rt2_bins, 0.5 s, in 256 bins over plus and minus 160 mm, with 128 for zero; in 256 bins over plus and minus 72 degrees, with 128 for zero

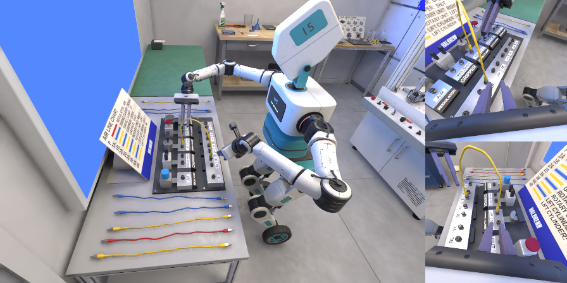R 583 -85 116, 10 71 -69, 98 -20 -6, 16. L 415 136 115, 25 -62 -75, -83 -53 17, 24. Base. Camera 587 862 816, -13 -75 -65, -99 12 6

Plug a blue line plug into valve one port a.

0 67 42 116 121 152 82 223 92 32 118 127 159 139 207 128 128 128
